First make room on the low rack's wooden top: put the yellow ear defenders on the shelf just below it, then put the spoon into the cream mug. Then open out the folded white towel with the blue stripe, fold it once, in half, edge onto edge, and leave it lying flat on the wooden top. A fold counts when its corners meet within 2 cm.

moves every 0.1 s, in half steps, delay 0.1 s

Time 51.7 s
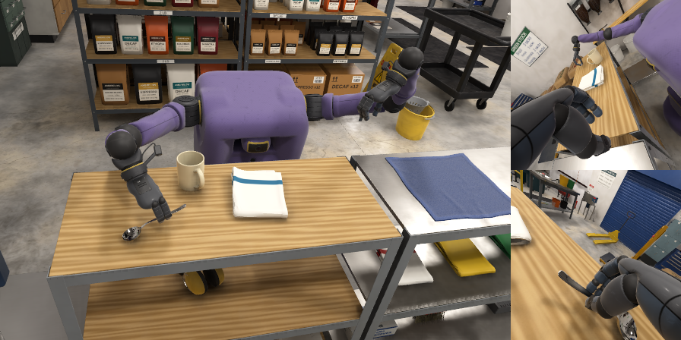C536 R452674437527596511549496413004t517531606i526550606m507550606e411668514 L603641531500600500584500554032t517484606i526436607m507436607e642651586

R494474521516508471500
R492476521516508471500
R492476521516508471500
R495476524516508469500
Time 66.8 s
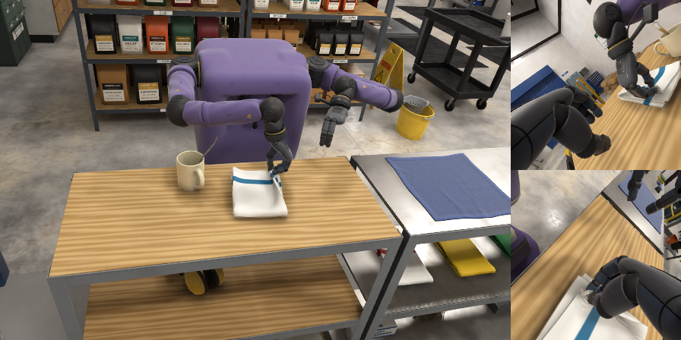C536 R523671492465593491594535502000t518538603i526548605m507548605e450642516 L566655507488591460526542587031t517483606i526437607m507437607e638650584

R458442514507498477500t504528483 L489500502
R458442514507500477500 L460512498
R459442512506500479500i500477486e446494504 L426524493
R457444512506500479500e448494506 L408530492
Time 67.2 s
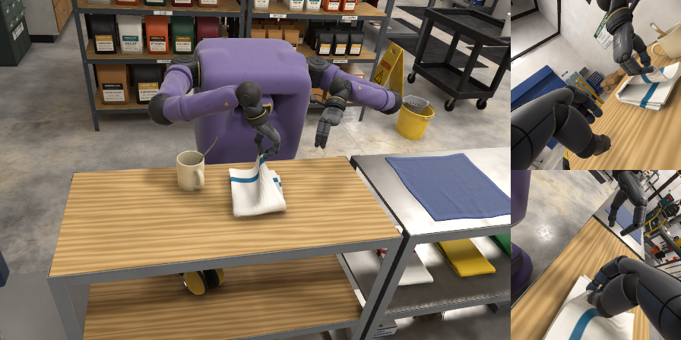C536 R515659495482598496598518504000t518538603i526548605m507548605e437641516 L558658507488591460526542587031t517483606i526437607m507437607e634652577

R459444512506498479500m500487494 L408530492
R458444514507498477500 L410528492
R463448513506500479500 L414528493e438516443
R478468508502500488500 L422522491
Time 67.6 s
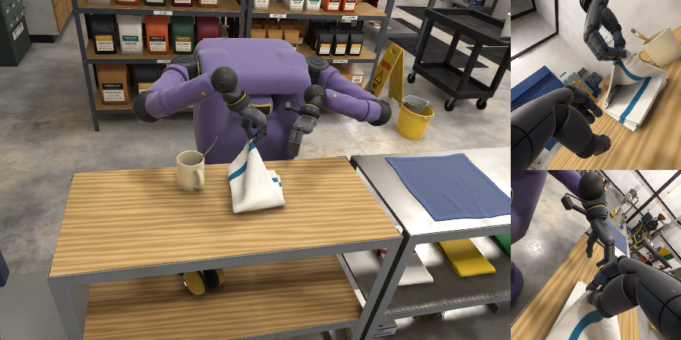C536 R506647498499600500600501505000t518537603i526547606m507547606e427641518 L538665504488591460526542587031t517483606i526437607m507437607e620656563

R493488505 L433516491
L437516489500502500500
L441512490
L462506495
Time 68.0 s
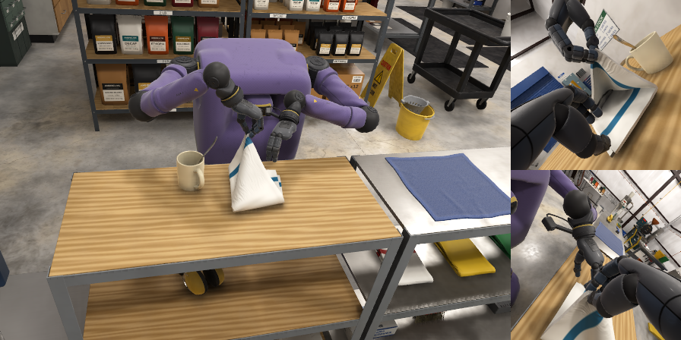C536 R505646498500600500600500505000t518537603i526547606m507547606e426641518 L523669502488591460527542587031t517483606i526437607m507437607e607659554

hold
hold
hold
hold
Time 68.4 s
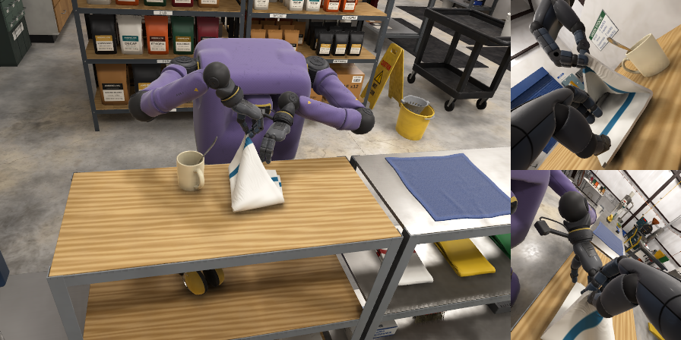C536 R505646498500600500600500505000t518537603i526547606m507547606e426641518 L522669501488591460527542587031t517483606i526437607m507437607e606659554

hold
R502498502
R504498503 L504498503
hold
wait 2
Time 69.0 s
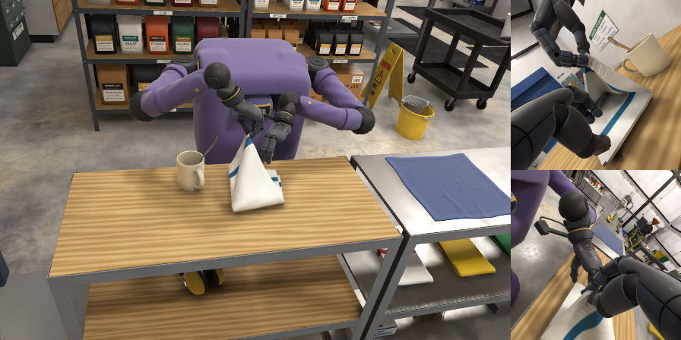C536 R506646498500600500600500505000t518537603i526547606m507547606e426641518 L522669501488591460527542587031t517483606i526437607m507437607e606659554

L501516504
L505538505500498500500
L505546505e508526510
L504542503498498500500e506522509
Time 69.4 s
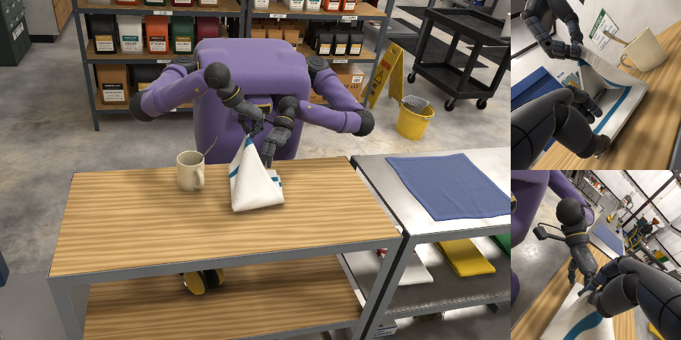C536 R506646498500600500600500505000t518537603i526547606m507547606e426641518 L523676502488591460526542587031t517483606i526437607m507437607e607663555

L502524498e503514507
L502506492e500504502
L502498490e498498498
L502494492
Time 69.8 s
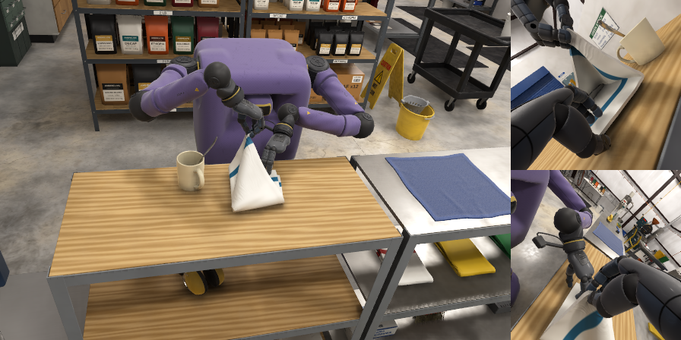C536 R506646498500600500600500505000t518537603i526547606m507547606e426641518 L524679500489591459526542587030t517483605i526437607m507437607e607664556

L502490492t500493499i500505499m500503499
L501488494t501484497i500511497m500506499
L501490494t502474491i500518493m500510497
L504494491t500501501i500501501m500501501
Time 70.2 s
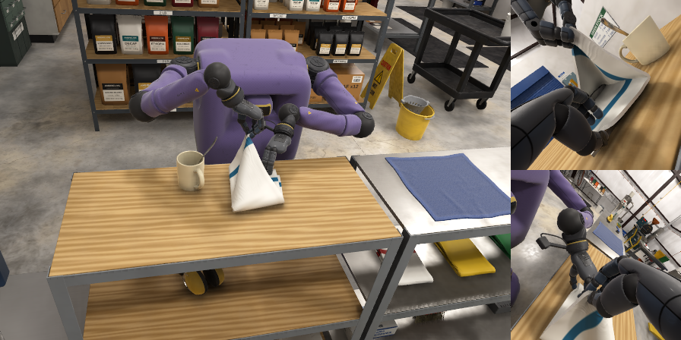C536 R506646498500600500600500505000t518537603i526547606m507547606e426641518 L524678498489591459526542587007t518468602i526445604m507445604e607663555

L504496491t500500501i500503500m500500501
L504496493t501492498i500509497m500503500
L501498494t503474488i500520491m500510497
L501500496t503473485i500521489m500511496
